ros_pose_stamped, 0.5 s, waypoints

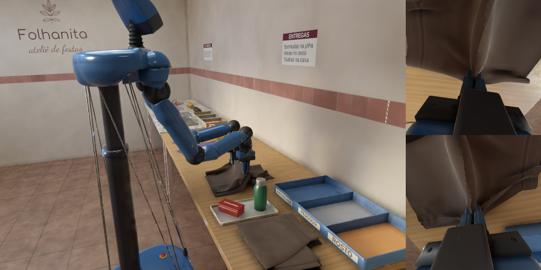R 548 -90 76, 0 1 -100, 100 -1 0, 9. L 549 74 75, 0 0 -100, -100 1 0, 9. Base. Camera -85 -1437 720, 27 92 -28, 96 -29 -4
right_pose: {position: {x: 0.5476, y: -0.0898, z: 0.0763}, orientation: {x: -0.711, y: -0.703, z: -0.001, w: 0.002}}
right_gripper: {position: 0.0094}
left_pose: {position: {x: 0.5487, y: 0.0743, z: 0.0750}, orientation: {x: -0.703, y: 0.711, z: 0.001, w: 0.001}}
left_gripper: {position: 0.0089}
base: {forward: 0.0000, left: 0.0000, turn_left: 0.000}

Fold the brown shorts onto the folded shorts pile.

right_pose: {position: {x: 0.5483, y: -0.0897, z: 0.1091}, orientation: {x: -0.711, y: -0.703, z: -0.001, w: 0.002}}
right_gripper: {position: 0.0053}
left_pose: {position: {x: 0.5484, y: 0.0743, z: 0.1084}, orientation: {x: -0.703, y: 0.711, z: 0.000, w: 0.001}}
left_gripper: {position: 0.0046}
base: {forward: 0.0000, left: 0.0001, turn_left: 0.000}
